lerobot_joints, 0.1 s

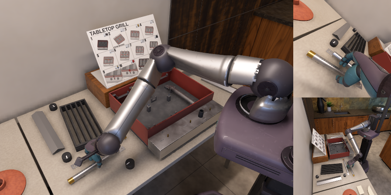R joints 5 98 58 83 -133 70 118, 561 243 33, -1 0 -100, 95 -32 -1, 37, tips 15 21 124, 24 73 125, 6 73 125, -10 40 66, -21 39 60. Torso joints 864. Base. Camera 101 617 833, 39 -67 -64, -86 -51 1
{"j1.pos": 4.5, "j2.pos": 97.9, "j3.pos": 57.8, "j4.pos": 82.7, "j5.pos": -133.4, "j6.pos": 70.0, "j7.pos": 118.4, "grip.pos": 38, "thumb_x.pos": 15.2, "thumb_y.pos": 21.1, "thumb_z.pos": 124.2, "index_x.pos": 23.6, "index_y.pos": 72.5, "index_z.pos": 125.2, "middle_x.pos": 6.2, "middle_y.pos": 72.8, "middle_z.pos": 124.8, "ring_x.pos": -9.8, "ring_y.pos": 40.1, "ring_z.pos": 65.7, "little_x.pos": -21.4, "little_y.pos": 38.9, "little_z.pos": 60.0, "t1.pos": 863.9, "forward.pos": 0.0, "left.pos": 0.0, "turn_left.pos": 0.0}

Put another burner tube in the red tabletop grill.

{"j1.pos": 4.1, "j2.pos": 99.0, "j3.pos": 57.0, "j4.pos": 81.5, "j5.pos": -134.3, "j6.pos": 69.2, "j7.pos": 119.0, "grip.pos": 38, "thumb_x.pos": 15.4, "thumb_y.pos": 21.3, "thumb_z.pos": 124.2, "index_x.pos": 23.6, "index_y.pos": 72.7, "index_z.pos": 125.2, "middle_x.pos": 6.2, "middle_y.pos": 72.8, "middle_z.pos": 124.8, "ring_x.pos": -9.9, "ring_y.pos": 40.0, "ring_z.pos": 66.0, "little_x.pos": -21.0, "little_y.pos": 39.1, "little_z.pos": 59.7, "t1.pos": 863.9, "forward.pos": 0.0, "left.pos": -0.2, "turn_left.pos": 0.0}
